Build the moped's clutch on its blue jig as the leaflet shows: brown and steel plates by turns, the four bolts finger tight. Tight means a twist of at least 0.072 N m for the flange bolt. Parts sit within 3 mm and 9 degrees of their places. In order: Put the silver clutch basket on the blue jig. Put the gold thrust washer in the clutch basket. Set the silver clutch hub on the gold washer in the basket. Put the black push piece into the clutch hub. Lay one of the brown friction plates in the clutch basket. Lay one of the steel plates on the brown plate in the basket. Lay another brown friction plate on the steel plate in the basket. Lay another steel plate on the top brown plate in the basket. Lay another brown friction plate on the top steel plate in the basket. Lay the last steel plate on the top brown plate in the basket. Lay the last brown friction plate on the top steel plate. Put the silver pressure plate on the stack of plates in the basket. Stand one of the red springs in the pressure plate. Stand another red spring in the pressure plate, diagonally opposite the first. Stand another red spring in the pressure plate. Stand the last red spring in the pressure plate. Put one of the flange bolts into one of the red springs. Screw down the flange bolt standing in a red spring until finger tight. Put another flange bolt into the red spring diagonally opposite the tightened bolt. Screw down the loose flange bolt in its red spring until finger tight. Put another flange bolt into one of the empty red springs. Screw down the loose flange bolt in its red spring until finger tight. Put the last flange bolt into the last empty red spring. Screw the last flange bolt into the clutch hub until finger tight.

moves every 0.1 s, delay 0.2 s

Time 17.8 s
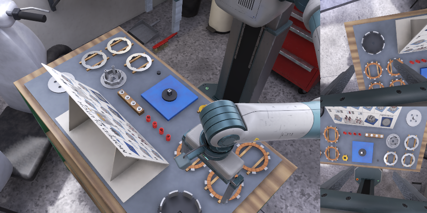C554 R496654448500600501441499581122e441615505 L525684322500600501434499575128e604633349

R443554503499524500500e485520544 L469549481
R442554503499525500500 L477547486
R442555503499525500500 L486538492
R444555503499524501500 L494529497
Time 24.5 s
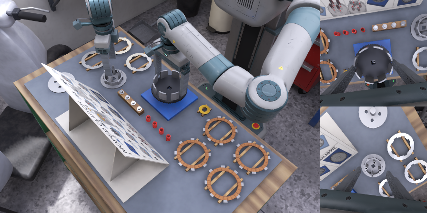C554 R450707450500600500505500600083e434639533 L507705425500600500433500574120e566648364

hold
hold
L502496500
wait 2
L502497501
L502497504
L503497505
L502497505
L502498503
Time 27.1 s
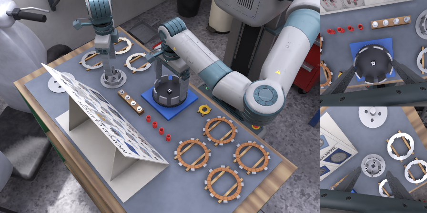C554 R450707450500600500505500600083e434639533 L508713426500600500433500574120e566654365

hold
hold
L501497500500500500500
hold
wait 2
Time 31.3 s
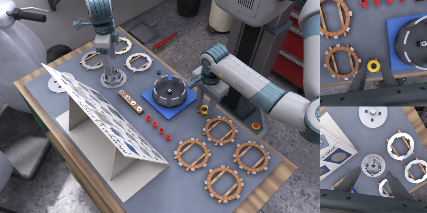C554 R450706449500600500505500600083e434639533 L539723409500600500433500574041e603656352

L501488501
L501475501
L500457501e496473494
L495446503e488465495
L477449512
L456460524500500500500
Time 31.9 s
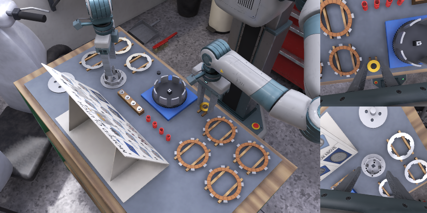C554 R450706449500600500505500600083e434639533 L539715409500600500433500574041e601649351

L439478533
L431491536
L436501535
L446506530
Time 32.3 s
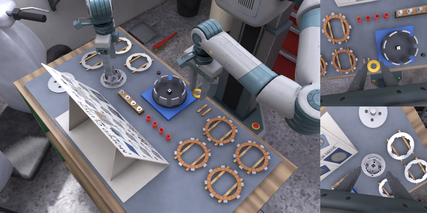C554 R450706449500600500505500600083e434639533 L525703416500600500433500574041e581643356

L464511521
L480514512
L492515504
L498513501
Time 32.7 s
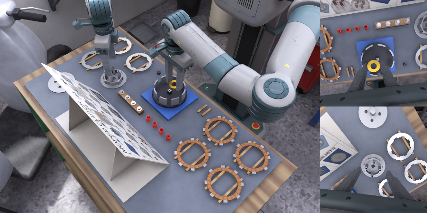C554 R450707450500600500505500600083e434639533 L509705425501600500433500574041e566646364

L500511500
L500510500
hold
hold
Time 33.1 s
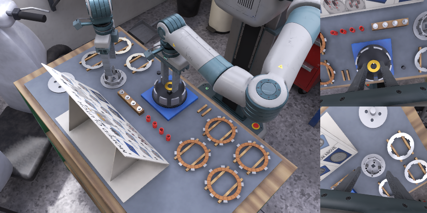C554 R450706450500600500505500600083e434639533 L507710425500600500433500574041e566648364

hold
hold
hold
L501500499
L500500498
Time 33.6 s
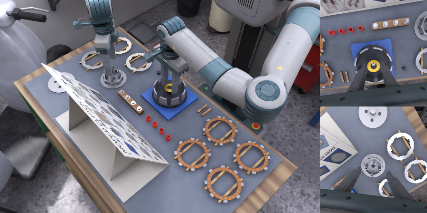C554 R450707450500600500505500600083e434639533 L507711425500600500433500574041e566649364

L500502498
L500504499
L501505500
L501505501
L501505501
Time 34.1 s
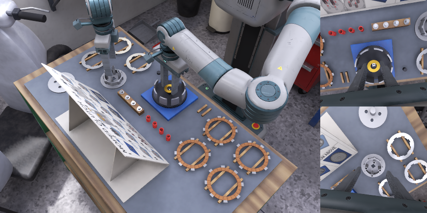C554 R450707450500600500505500600083e434639533 L507712424500600500433500574041e566650364

L501506500
L501505500
L501504500
L501503500
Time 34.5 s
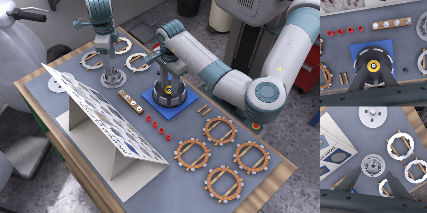C554 R450707450500600500505500600083e434639533 L506714425500600500433500574041e566651364

hold
L501502500
L501502500
L501504500
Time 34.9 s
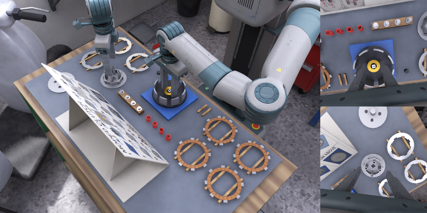C554 R450707450500600500505500600083e434639533 L506715425500600500433500574041e566652365

L501505500
L502505500
L502505500
hold
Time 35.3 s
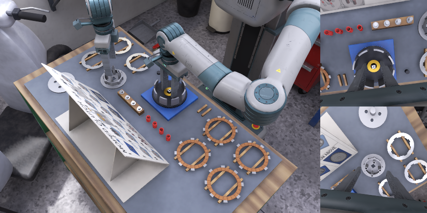C554 R450706450500600500505500600083e434639533 L506717425500600500433500574041e567653365

hold
hold
L501500500500500500511
hold
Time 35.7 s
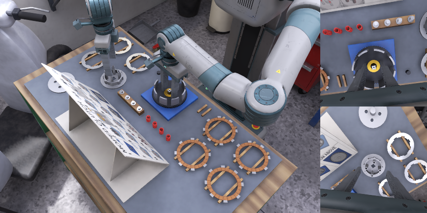C554 R450706450500600500505500600083e434639533 L507718425500600500433500574041e567653365

hold
hold
R501501500 L501498501
R501509500 L501489501
R502518499 L501478501e496485499
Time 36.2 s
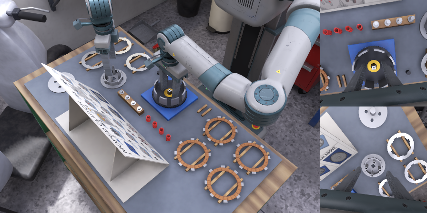C554 R450707450500600500505500600083e434639533 L507718424500600500433500574052e567653365

R502524499 L502462500e496475497
R501525499 L506453497e500470494
R501523500 L520456485e518474485
R502520501500500500500 L535467470e539480476
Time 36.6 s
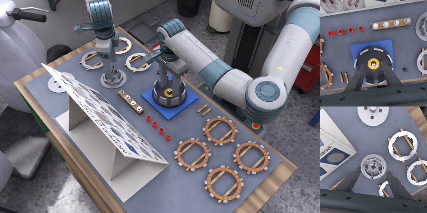C554 R450713449500600500505500600083e434642533 L507709424500600500433500574052e566647364

R502514501 L550484458
R502507500500500500461 L559497452500500500540
L563506450500500500540
L564510449500500499540
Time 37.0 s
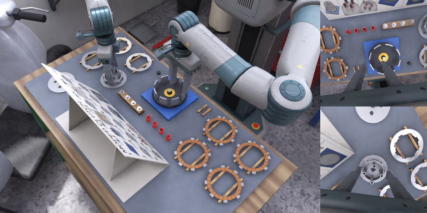C554 R450719449501600500505500600083e434645533 L520701413499600500433499574067e582642355

L562511448500500499536
R501497501 L560511449
R501488501 L552513455
R502475501 L543517463
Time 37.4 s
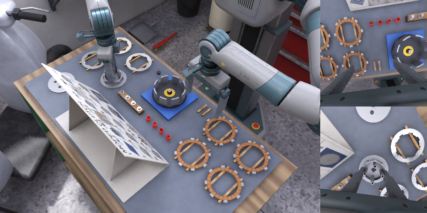C554 R450719449501600500505500600062e434645533 L540704397499600501433499574128e610643349

R508459498 L529520476e541504501
R518449494 L517520486e521504502
R538453484 L508514494
R557464476 L503508498
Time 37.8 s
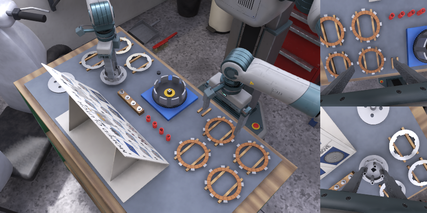C554 R452709449501600500505500600062e434640532 L551711387500600501433499574128e627644349

R572476470
R579482468
R582484468
R581485469e522492434
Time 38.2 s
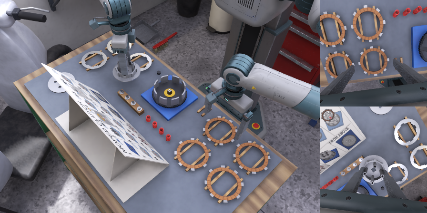C554 R472699440500600500505500600062e436636517 L552713386500600501433500574128e628645349

R577485471
R569487473
R555495478
R539505484
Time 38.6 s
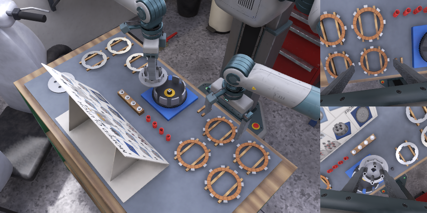C554 R497695430500600500505500600062e444634496 L552713386500600500433500574128e628645349

R522511492
R510512497
R503511500
R501510501
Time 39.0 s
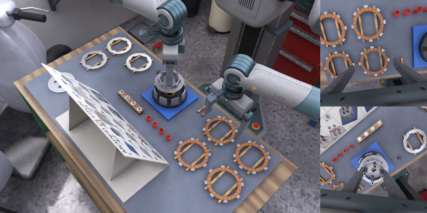C554 R507697425500600500506500600062e449635487 L552713386500600500433500574128e628645349

R501507502500499500500
hold
hold
hold
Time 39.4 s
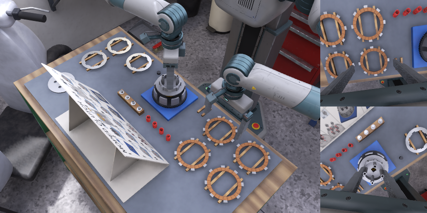C554 R508700425501600500505500600062e449637487 L552713386500600500433500574128e628645349

hold
R500498501
hold
L499499502
L499499503
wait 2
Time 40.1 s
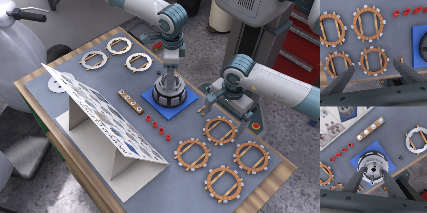C554 R508700425501600500505500600062e449637487 L552713386500600501433500574128e628645349

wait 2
R500499501
R499499500
R498500499500501500500
hold
R499501500
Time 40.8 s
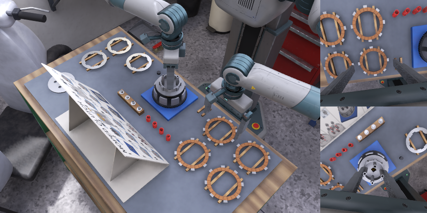C554 R507701425501600500505500600062e449637487 L551713386500600500433500574128e628645349

R500503501
R500505501
R500506502
R500507502
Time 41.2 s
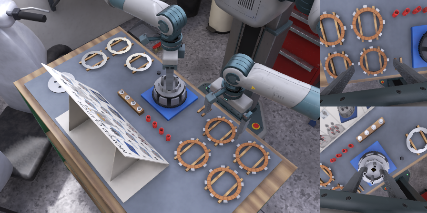C554 R507702425501600500505500600062e449638487 L551713386500600500433500574128e628645349

R500507501
R500507501
R500506501
R500506501
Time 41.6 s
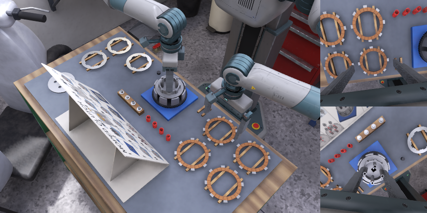C554 R507704425501600500505499600062e449640487 L551713386500600500433500574128e628645349

R500506501
R501506502
R501506502
R501507502
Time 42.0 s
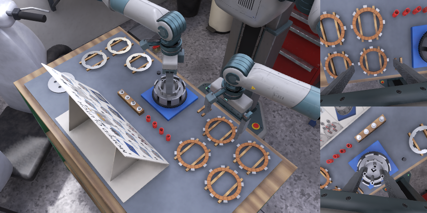C554 R507707425501600500505500600062e450641487 L551713386500600500433500574128e628645349

R500507501
R500507501
R500506501
R500505502
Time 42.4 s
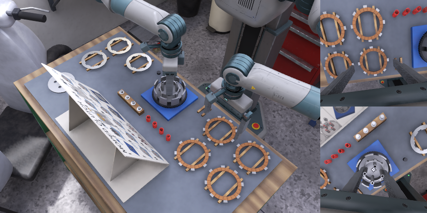C554 R507709425501600500505500600062e450643488 L551713386500600500433500574128e628645349

hold
hold
hold
R500499501500500500500
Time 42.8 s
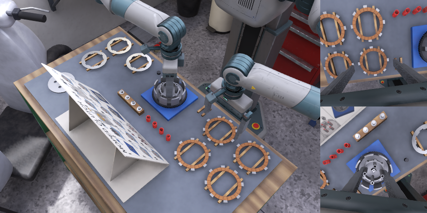C554 R507711425501600500505500600062e450644488 L551713386500600500433500574128e628645349

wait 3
R500499501500500500515
R500499501500500500514
hold
hold
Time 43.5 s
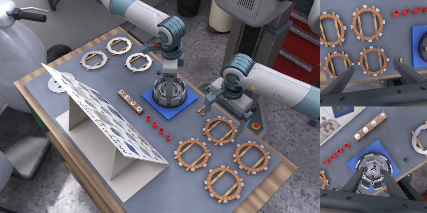C554 R507711425501600500505500600077e450644488 L551713386500600500433500574128e628645349

R500496502
R500488502
R500476501
R501461501
R499453506
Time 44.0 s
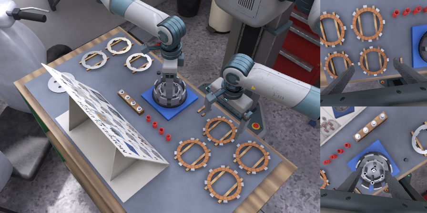C554 R507709425501600500505500600076e450642488 L551713386500600500433500574128e628645349

R495453519
R490467535
R485492550
R481516559500500500460
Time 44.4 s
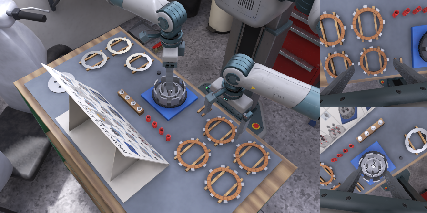C554 R506695427501600500505500600076e447634491 L552713386500600501433500574128e628645349

R481531563
R483537560
R487539550
R491537537
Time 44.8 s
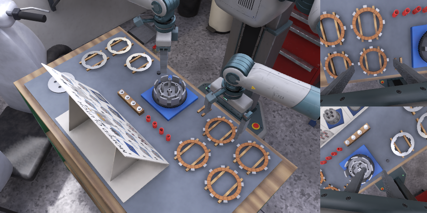C554 R500700445501600499505501600036e439639508 L551713386500600501433500574128e628645349

R495532523
R498523513
R500513506
hold
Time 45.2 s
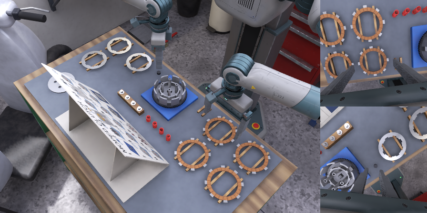C554 R497711456501600500505500600036e437646517 L551713386500600500433500574128e628645349

R500501501
R500500501
hold
hold
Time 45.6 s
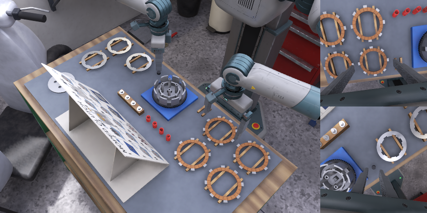C554 R497714457501600500505500600036e437647518 L551713386500600500433500574128e628645349

hold
R500508502
R499516502
R498522502
R498523502e501511504
R499521502
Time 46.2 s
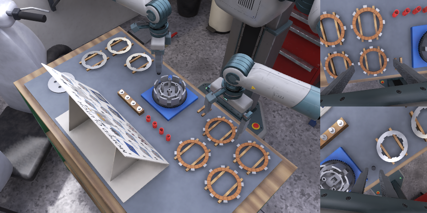C554 R497718457501600500506500600036e438650519 L551713386500600500433500574128e628645349

R499518502
R500512502
R500506501500500500464
hold
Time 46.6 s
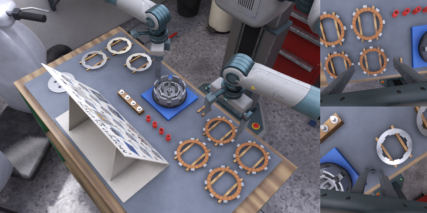C554 R496724458501600500505500600036e438653520 L551713386500600500433500574128e628645349

hold
hold
R501497501
R501487501
R501475500
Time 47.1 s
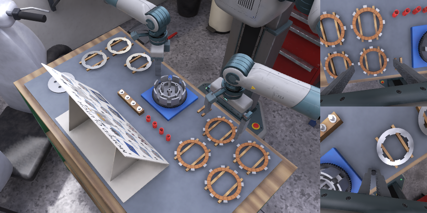C554 R496725458501600500505500600015e438653519 L551713386500600500433500574128e628645349

R503458493
R506447483
R512446464
R518452446
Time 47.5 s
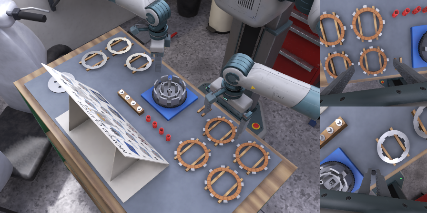C554 R497714455501600500505500600015e438647516 L551713386500600500433500574128e628645349

R521461435
R521469433
R518483443
R513495456
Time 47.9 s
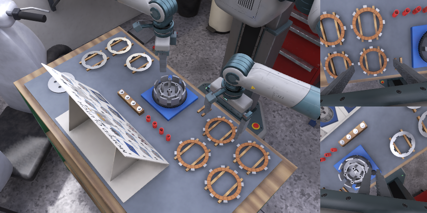C554 R503700437501600501505499600015e444638497 L551713386500600500433500574128e628645349

R508505474
R503509487
R501511496
R501510499
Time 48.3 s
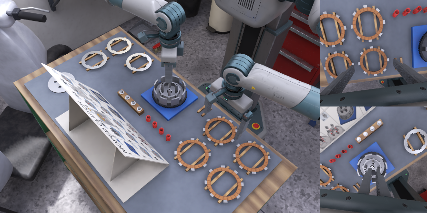C554 R506700425501600501505499600015e449638488 L551713386500600500433500574128e627645349

hold
hold
hold
hold
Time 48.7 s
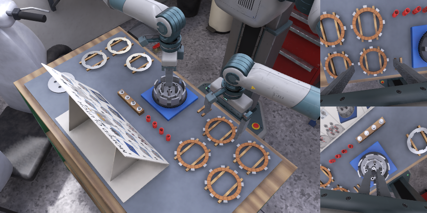C554 R506703424501600500505500600015e449640487 L551713386500600500433500574128e628645349

hold
hold
R500500502
hold
R499500502
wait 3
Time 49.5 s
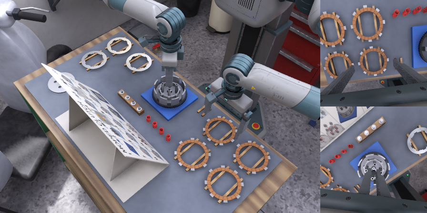C554 R506703425501600500505500600015e449640488 L551713386500600500433500574128e628645349

hold
R501499502
R502499502
R502501501
R501503501
R501505501
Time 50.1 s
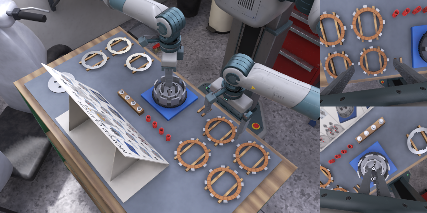C554 R506703425501600500505500600015e449640488 L551713386500600500433500574128e628645349

R500505502
R500506502
R501506502
R501506502
